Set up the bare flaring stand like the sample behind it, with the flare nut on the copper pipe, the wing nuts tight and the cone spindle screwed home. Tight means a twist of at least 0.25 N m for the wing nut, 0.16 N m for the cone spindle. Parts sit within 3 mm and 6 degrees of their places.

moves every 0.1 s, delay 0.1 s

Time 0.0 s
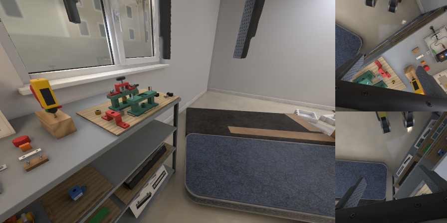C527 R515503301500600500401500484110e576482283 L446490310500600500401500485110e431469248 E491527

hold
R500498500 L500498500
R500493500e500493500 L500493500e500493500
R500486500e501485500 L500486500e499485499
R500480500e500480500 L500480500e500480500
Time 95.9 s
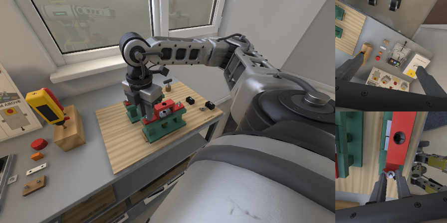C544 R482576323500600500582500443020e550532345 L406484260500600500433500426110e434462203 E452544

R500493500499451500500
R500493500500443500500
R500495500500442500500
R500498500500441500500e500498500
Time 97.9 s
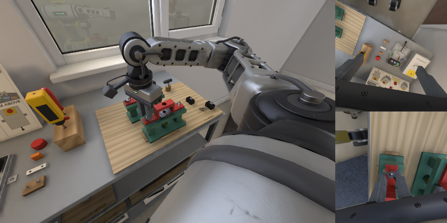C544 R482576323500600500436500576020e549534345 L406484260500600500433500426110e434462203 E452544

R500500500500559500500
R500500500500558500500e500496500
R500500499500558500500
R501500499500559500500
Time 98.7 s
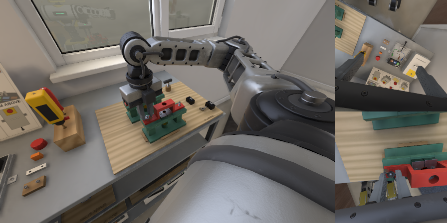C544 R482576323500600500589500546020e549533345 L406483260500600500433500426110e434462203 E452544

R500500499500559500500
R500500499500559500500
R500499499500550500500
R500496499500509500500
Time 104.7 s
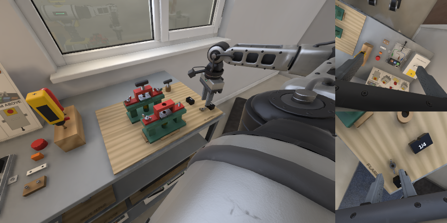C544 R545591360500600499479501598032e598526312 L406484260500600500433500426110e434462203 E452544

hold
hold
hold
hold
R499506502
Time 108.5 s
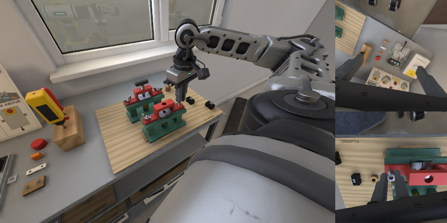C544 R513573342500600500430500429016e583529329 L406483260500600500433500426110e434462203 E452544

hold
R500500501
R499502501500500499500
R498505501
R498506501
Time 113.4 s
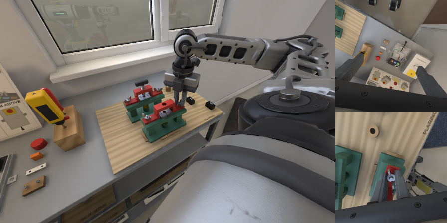C544 R512578343500600500590500457030e583529329 L406483260500600500433500426110e434462203 E452544

hold
R500500500
hold
R500495500500494500500
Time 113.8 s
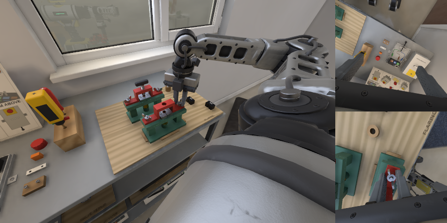C544 R512578343500600500590500457020e583529329 L406483260500600500433500426110e434462203 E452544

R500488499500485500500
R500487500500471500500
R500490500500457500500
R500495500500450500500
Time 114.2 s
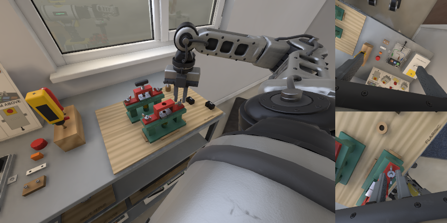C544 R512573342500600500600500498020e583529329 L406483260500600500433500426110e434462203 E452544

R499498500500448500500
R500500500500447500500
R500500500501448500500
R500499500501448500500
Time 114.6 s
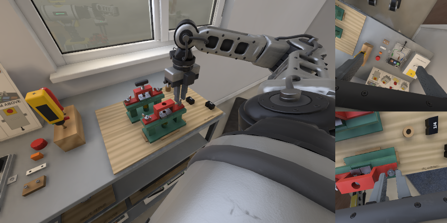C544 R512573343499600500571500570020e583529329 L406483260500600500433500426110e434462203 E452544

R500500500500448500500
R500500500500448500500
R500500500500448500500
R500500500501448500500
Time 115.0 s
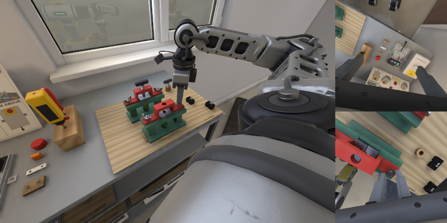C544 R512573343499600500499500600020e583529329 L406483260500600500433500426110e434462203 E452544

R500501501501448500500
R500502501500448499500
R500504500500451499500
R499506500500485500500
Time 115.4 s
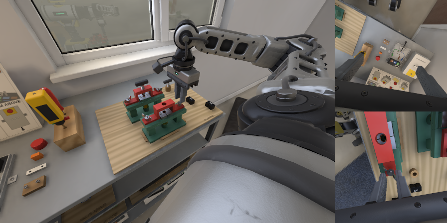C544 R512573343500600500436500576020e582529330 L406483260500600500433500426110e434462203 E452544

R500507500500530501500
R500505500500553500500
R500502499500558500500
R499501500500559501500
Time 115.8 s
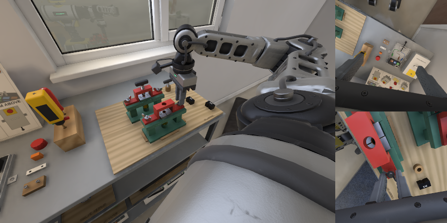C544 R512575343500600501485499599020e583529329 L406483260500600500433500426110e434462203 E452544

R499500501500559501500
R500500501500559500500
R499500501500559500500
R499500501500559501500
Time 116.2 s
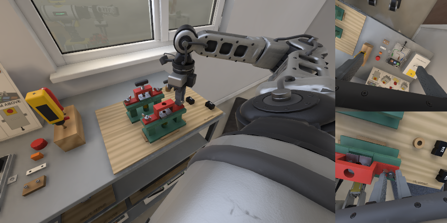C544 R512576342500600500568500573020e583529330 L406483260500600500433500426110e434462203 E452544

R499500501500559501500
R500499501500559500500
R500499501500559500500
R500500501500559500500
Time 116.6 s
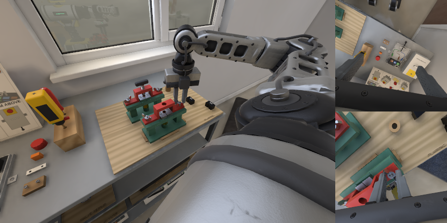C544 R512576342500600500600500492020e583529329 L406483260500600500433500426110e434462203 E452544

R500500501500559500500
R500500501500558500500
R500499500500555500500
R500497500500519500500
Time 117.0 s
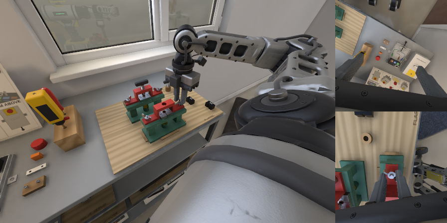C544 R512576343500600500566500425020e583529329 L406483260500600500433500426110e434462203 E452544

R500493500500472500500
R500493500500447500500
R500495500500442500500
R500498499500442500500
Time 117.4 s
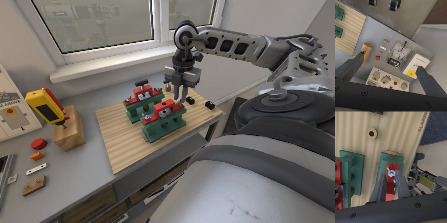C544 R512573343500600500591500458020e583529330 L406483260500600500433500426110e434462203 E452544

R500500499500441500500
R500500500500441500500
R500500501501442500500
R500500500501442500500
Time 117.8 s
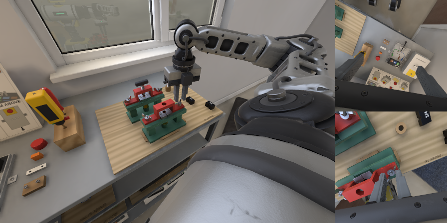C544 R512573343500600500584500554020e583529330 L406483260500600500433500426110e434462203 E452544

R500500500500441500500
R500500500500441500500
R500500500500442500500
R500500500501442500500
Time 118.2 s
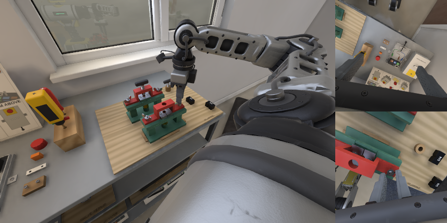C544 R512573343499600500511500599020e583529330 L406483260500600500433500426110e434462203 E452544

R500500500501441500500
R500502500500441500500
R500504500500445499500
R500506500500482500500
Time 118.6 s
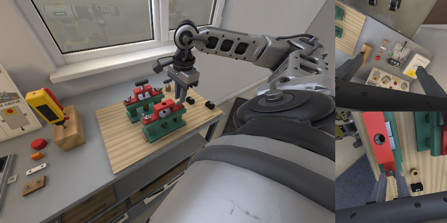C544 R512573343499600500438499578020e583529329 L406483260500600500433500426110e434462203 E452544

R499508500500528500500
R500506500500553500500
R500502500500558501500
R499500500500559501500
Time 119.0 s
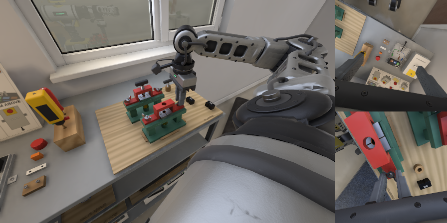C544 R512576343499600500486499599020e583529329 L406483260500600500433500426110e434462203 E452544

R499500500500559500500
R499499501500559500500
R499499501500559501500
R499500501500558501500
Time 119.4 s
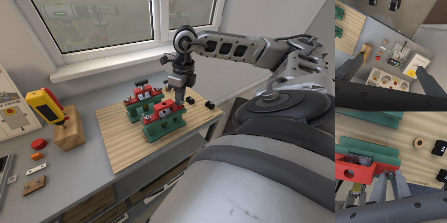C544 R512576342500600500569500573020e583529329 L406483260500600500433500426110e434462203 E452544

R500500501500558500500
R500500501500559500500
R500500501500559500500
R500499501500559500500
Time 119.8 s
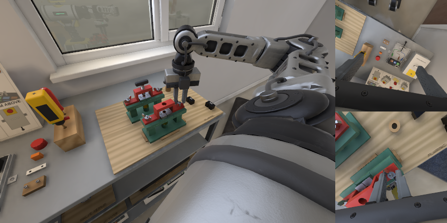C544 R512576343500600500600500503020e583529329 L406483260500600500433500426110e434462203 E452544

R500499501500559500500
R500500500500558500500
R500500500500557500500
R500500500500539501500
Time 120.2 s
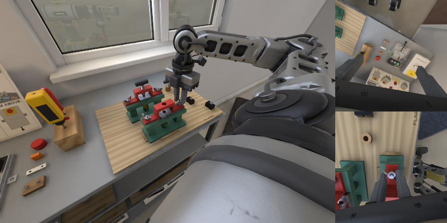C544 R512576343500600500557500418020e583529329 L406483260500600500433500426110e434462203 E452544

R499500500500515501500
hold
hold
R499496500500475500500
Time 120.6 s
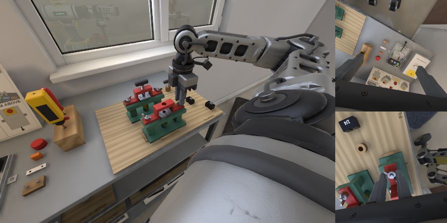C544 R512576343499600500545501411020e583529329 L406483260500600500433500426110e434462203 E452544

R499493500500450500500
R500494500500442500500
R501496500501442500500
R501498500501441499500
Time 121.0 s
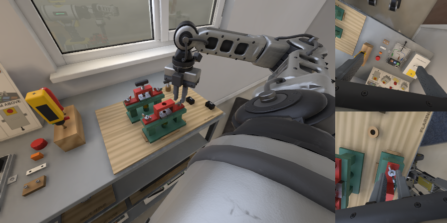C544 R512573343499600500596501472020e583529329 L406483260500600500433500426110e434462203 E452544

R501499500500441499500
R500500500500442500500
R500500500500442500500
R500500500501441500500
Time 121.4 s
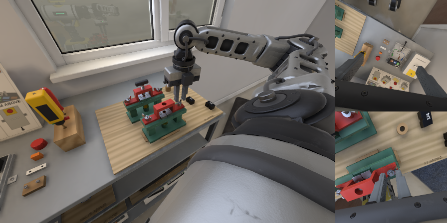C544 R512573343500600500582500558020e583529330 L406483260500600500433500426110e434462203 E452544

R500500500500441500500
R500500500500442500500
R500500500500442500500
R500500500501442500500
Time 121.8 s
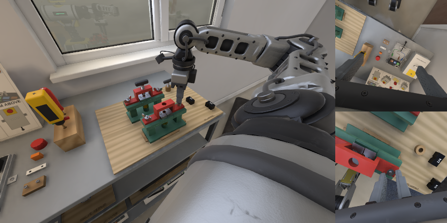C544 R512573343499600500517500598020e583529330 L406483260500600500433500426110e434462203 E452544

R500500500500441500500
R500502500500441500500
R500505500500450500500
R500506500500491500500
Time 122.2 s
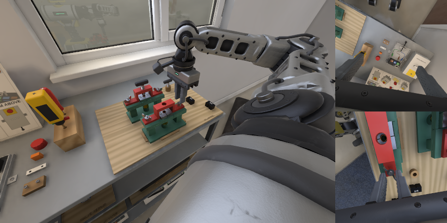C544 R512574343499600500435499576020e583529329 L406483260500600500433500426110e434462203 E452544

R500507500500535500500
R500505500500555500500
R500501500500559500500
R499500500500559500500
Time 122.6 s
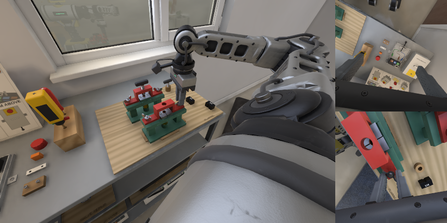C544 R512576343500600500479500598020e583529329 L406483260500600500433500426110e434462203 E452544

R499500500500559500500
R499500501500558501500
R499500501500558501500
R500500501500559500500
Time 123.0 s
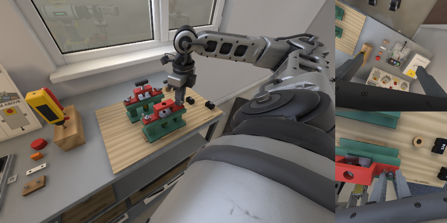C544 R512576343500600500563500578020e583529329 L406483260500600500433500426110e434462203 E452544

R500500501500559500500
R500500501500559500500
R500500501500559500500
R500499501500559500500
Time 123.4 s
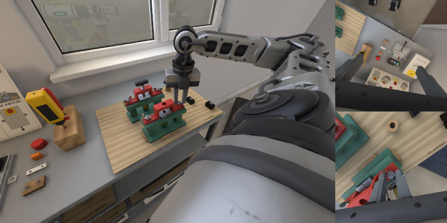C544 R512576342500600500599500488020e583529329 L406483260500600500433500426110e434462203 E452544

R500499501500558500500
R500500501500558500500
R500499500500551500500
R500496500500510500500
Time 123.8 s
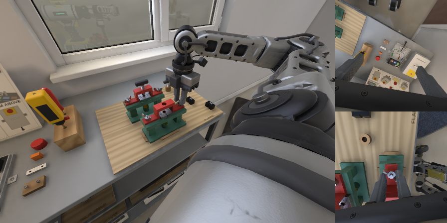C544 R512576343500600500563500422020e583529329 L406483260500600500433500426110e434462203 E452544

R499493500500465500500
R499494500500445500500
R500496500501441500500
R500497500501441500500
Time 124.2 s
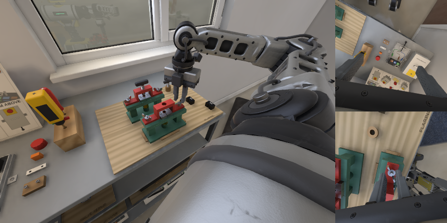C544 R512573343500600500592500462020e582529330 L406483260500600500433500426110e434462203 E452544

R500499500500442500500
R500500500500442500500
R500500500500441500500
R500500500501441500500
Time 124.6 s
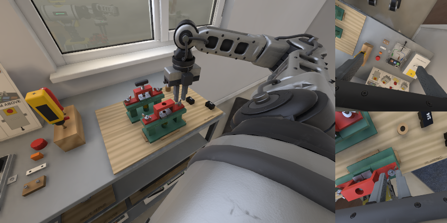C544 R512573343499600500582500558020e582529330 L406483260500600500433500426110e434462203 E452544

R500500500501442500500
R500500500500442500500
R500500500500441500500
R500501500501441500500
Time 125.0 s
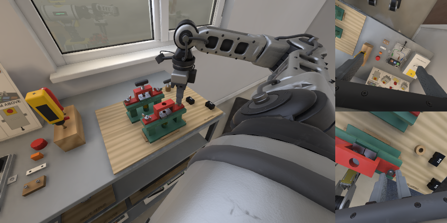C544 R512573343499600500506500600020e583529330 L406483260500600500433500426110e434462203 E452544

R500501500501442500500
R500502500500442499500
R500504500500450499500
R500507500500491500500
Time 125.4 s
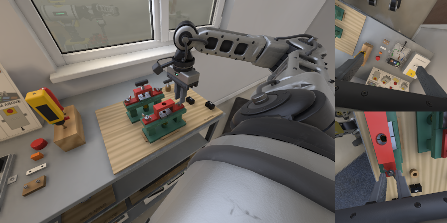C544 R512574343500600500430500571020e582529330 L406483260500600500433500426110e434462203 E452544

R500507500500535501500
R500504500500555500500
R500501500500558500500
R499501500500558501500
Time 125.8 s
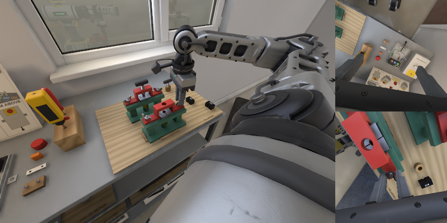C544 R512576343500600500490500600020e583529329 L406483260500600500433500426110e434462203 E452544

R499501501500559501500
R499500501500559500500
R499500501500559500500
R499500501500559501500
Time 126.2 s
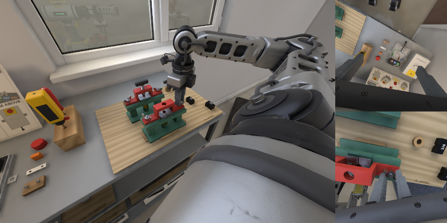C544 R512576342500600500572500570020e583529330 L406483260500600500433500426110e434462203 E452544

R500500501500559501500
R500500501500558500500
R500500501500558500500
R500500501500559500500
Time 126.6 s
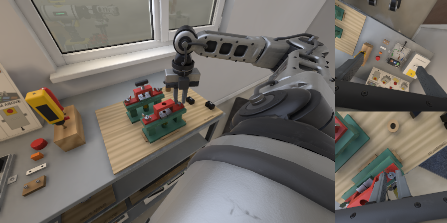C544 R512576343500600500599500488020e583529329 L406483260500600500433500426110e434462203 E452544

R500500500500559500500
R499500500500559500500
R499500500500554501500
R499500500500533501500
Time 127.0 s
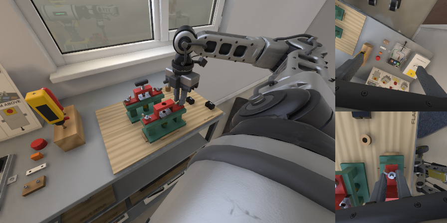C544 R512576343500600501555501416020e583529329 L406483260500600500433500426110e434462203 E452544

R499500500499512500500
R499500500
hold
hold
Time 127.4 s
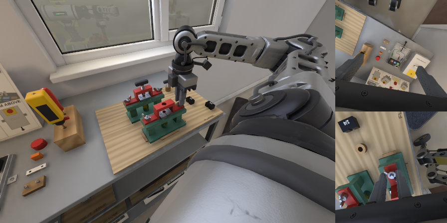C544 R512576343500600500545500411020e583529329 L406483260500600500433500426110e434462203 E452544

R499496500500475501500
R499492500501450501500
R500493500501442500500
R501496499500441499500
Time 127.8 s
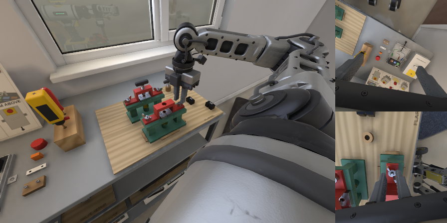C544 R512574343499600501587501451020e583529329 L406483260500600500433500426110e434462203 E452544

R501498500500441499500
R500499500500442500500
R500500500500442500500
R500500500500441500500
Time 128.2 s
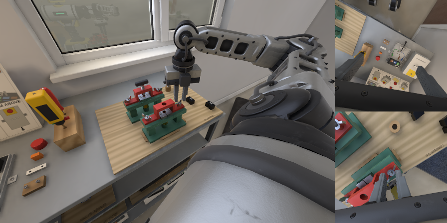C544 R512573343500600500596500527020e582529330 L406483260500600500433500426110e434462203 E452544

R500500500500441500500
R499500500500442500500
R499500500500442500500
R500500500500441500500
